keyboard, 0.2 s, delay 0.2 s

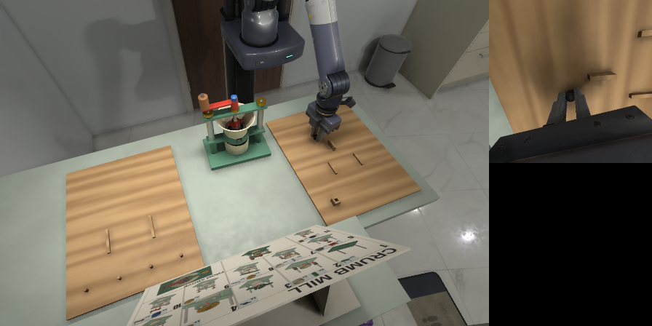R 257 719 624, 0 100 0, 54 0 -84, 17. Base. Camera 1582, 0 82 58, 100 0 0

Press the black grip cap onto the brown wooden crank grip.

> a5 r27 s2 q1 j1 x17
